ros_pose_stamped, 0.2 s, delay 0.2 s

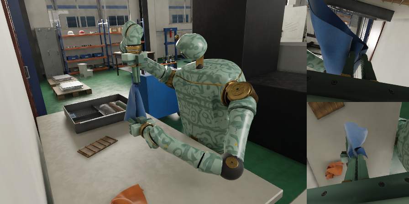R 447 -70 372, 1 0 -100, -98 -18 -1, 2. L 484 -76 178, 0 -100 2, 100 0 0, 16. Base. Camera 849 753 570, -48 -82 -32, -85 52 -7
right_pose: {position: {x: 0.4470, y: -0.0698, z: 0.3720}, orientation: {x: -0.767, y: 0.642, z: -0.003, w: 0.001}}
right_gripper: {position: 0.0024}
left_pose: {position: {x: 0.4841, y: -0.0764, z: 0.1778}, orientation: {x: 0.497, y: 0.495, z: -0.505, w: 0.504}}
left_gripper: {position: 0.0157}
base: {forward: 0.0000, left: 0.0000, turn_left: 0.000}

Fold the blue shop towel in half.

right_pose: {position: {x: 0.4469, y: -0.0697, z: 0.3721}, orientation: {x: -0.767, y: 0.642, z: -0.003, w: 0.001}}
right_gripper: {position: 0.0000}
left_pose: {position: {x: 0.4840, y: -0.0765, z: 0.1774}, orientation: {x: 0.496, y: 0.494, z: -0.506, w: 0.504}}
left_gripper: {position: 0.0077}
base: {forward: 0.0000, left: -0.0001, turn_left: 0.000}
